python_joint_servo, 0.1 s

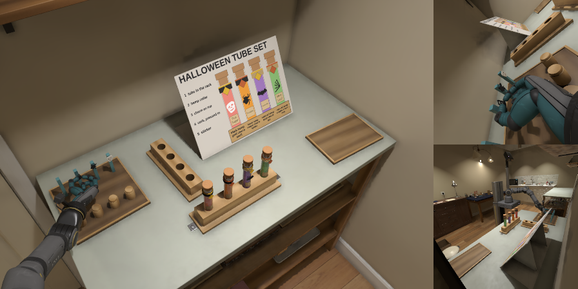R joints -31 79 -47 76 78 -26 93, 715 -105 82, 100 -4 -2, -4 -95 -32, 4, tips 15 26 90, 15 48 91, 5 37 58. Torso joints 592. Base. Camera -68 -58 960, 55 -39 -74, -58 -82 0
arm.servo_j([-0.539, 1.370, -0.814, 1.323, 1.360, -0.450, 1.620])
arm.gripper.move(0.004)
arm.move_thumb(0.015, 0.026, 0.090)
arm.move_index(0.015, 0.048, 0.091)
arm.move_middle(0.005, 0.037, 0.058)
torso.move(0.592)
base.move(0.000, 0.000, 0.000)

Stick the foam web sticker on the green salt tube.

arm.servo_j([-0.589, 1.311, -0.858, 1.477, 1.176, -0.441, 1.817])
arm.gripper.move(0.000)
arm.move_thumb(0.015, 0.029, 0.089)
arm.move_index(0.016, 0.045, 0.090)
